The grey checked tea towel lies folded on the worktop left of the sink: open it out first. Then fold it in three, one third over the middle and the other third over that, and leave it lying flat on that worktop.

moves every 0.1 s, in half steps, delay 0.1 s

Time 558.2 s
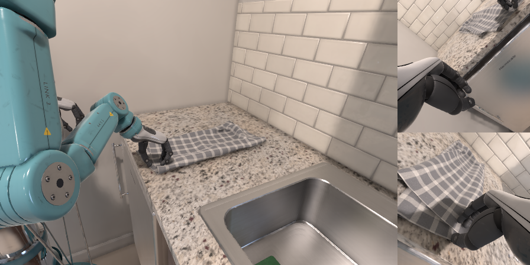C527 R468600388502600501592497539023t515528624i521566625m504566626e444553304 L385594429516598507410518459010t515466624i521441625m504440625e287559393

hold
hold
R500502500
hold
hold
hold
R500502500
hold
R500504500m500500499
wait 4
R501496498m499500501
R503490497499500502500i500501500
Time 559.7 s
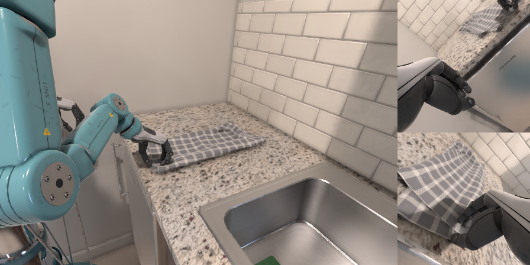C527 R468601388503600501592497539023t515528624i521565625m504566624e444553304 L385594429516598507410518459010t515466624i521441625m504440625e287559393

R503488497m500500501
R503488499
R503492499
R502496501
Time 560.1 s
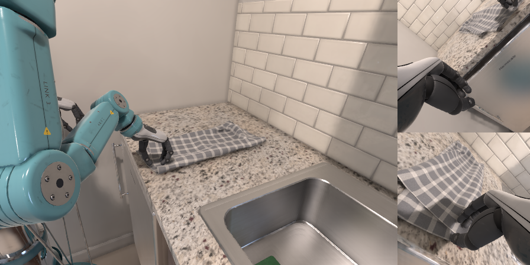C527 R469598388502600501592498539024t515528625i521566625m504566626e444553304 L385594429516598507410518459010t515466624i521441625m504440625e287559393

hold
hold
R506500496500498500500t500497500i500502500m500502500
R513500492t500493500i500507500m500507500
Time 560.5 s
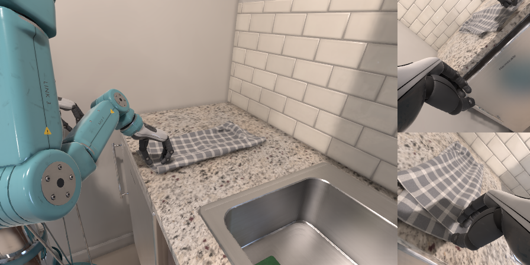C527 R469598388502600501592498539024t515528625i521566625m504566626e444553304 L385594429516598507410518459010t515466624i521441625m504440625e287559393

R515506494i500506500
R509512497499500502500
R503510499
hold
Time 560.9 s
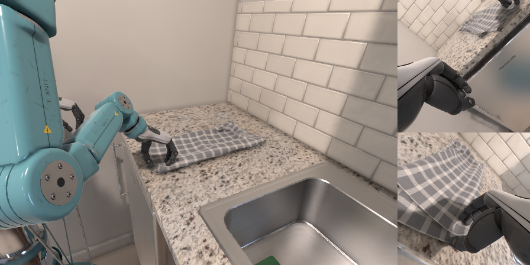C527 R472599387501600501592499540037t515521625i521572625m504573626e446552303 L385594429516598507410518459010t515466624i521441625m504440625e287559393

R500502500
hold
Rm500500499
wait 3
R500502500m500500501
hold
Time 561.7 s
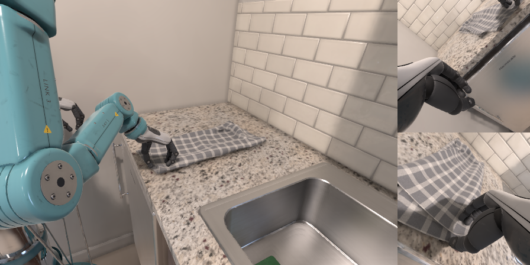C527 R472600387501600501592499540037t515521624i521573625m504573625e446552303 L385594429516598507410518459010t515466624i521441625m504440625e287559393

R500502500
R500502500
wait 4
Rm500500499
R500502500
hold
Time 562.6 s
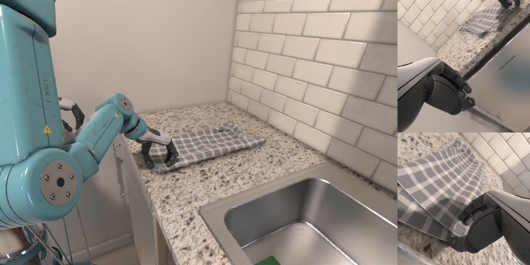C527 R471600387501600501592499540037t515521624i521573625m504572625e446552303 L385594429516598507410518459010t515466624i521441625m504440625e287559393

R500504500
Rm500501501
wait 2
R501504498
hold
R500502500i500501500
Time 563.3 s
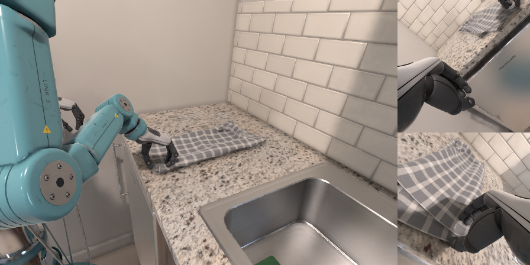C527 R472601387501600501592499540037t515521624i521572625m504573625e446552302 L385594429516598507410518459010t515466624i521441625m504440625e287559393

hold
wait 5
R501502498500498500500t500505500i500496500m500496500
R503502497500490500500m500495500
R505502497500484500500t500505500i500496500m500495500
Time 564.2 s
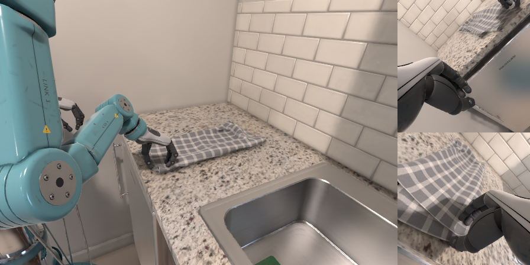C527 R472601387501600501591498542034t515523625i521571625m504571625e446552302 L385594429516598507410518459010t515466624i521441625m504440625e287559393

R507502498499482502500t500505500i500495500m500495500
R507502498499484502500t500505500m500495500
R504502499500490500500t500505500i500495500m500495500
R504502501t500505500i500495500m500495500
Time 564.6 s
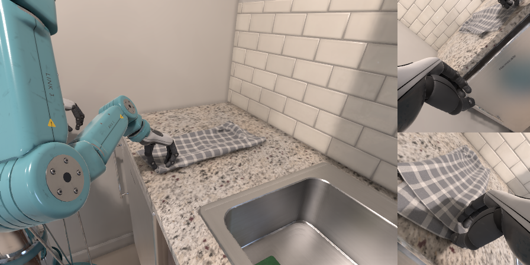C527 R473600386501600501585499552023t515528625i521567625m504565625e450548300 L385594429516598507410518459010t515466624i521441625m504440625e287559393

R504502501t500505500i500495500m500495500
R504502501t500506500i500494500m500495500
R505502504t500507499i500494500m500495500
R505502504t500508499i500493500m500495500
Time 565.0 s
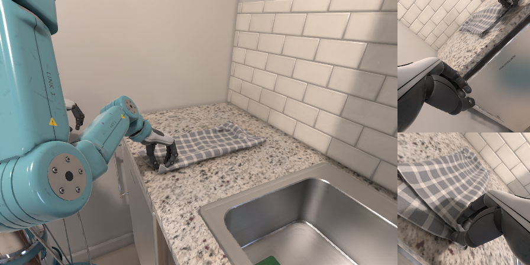C527 R474600387501600501585498553015t515531625i521562626m504560625e451548299 L385594429516598507410518459010t515466624i521441625m504440625e287559393

R504502501t500506499i500493499m500494500
R504502501t499503499i500492499m500494499
Ri500493499m500500499
Ri500494500
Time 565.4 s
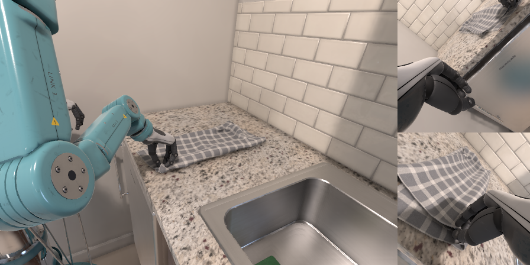C527 R474600387501600501585498553005t516534625i521554626m504554625e452548300 L385594429516598507410518459010t515466624i521441625m504440625e287559393

R500500500i500495499m500502500
Ri500494499
Rt501511497i499494497m500497499
Rt502522492i498488494m500494497
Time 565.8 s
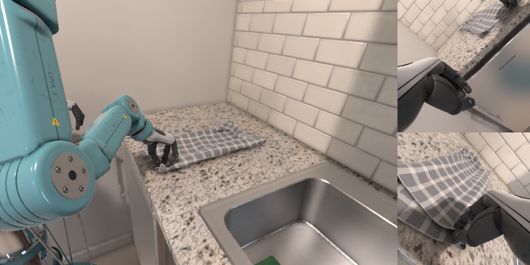C527 R474600387501600501585499553004t515534625i522550625m504556625e452548300 L385594429516598507410518459010t515466624i521441625m504440625e287559393

Rt504531486i498482490m501491495
Rm501492496
Rt504528487
hold
Rt504528487
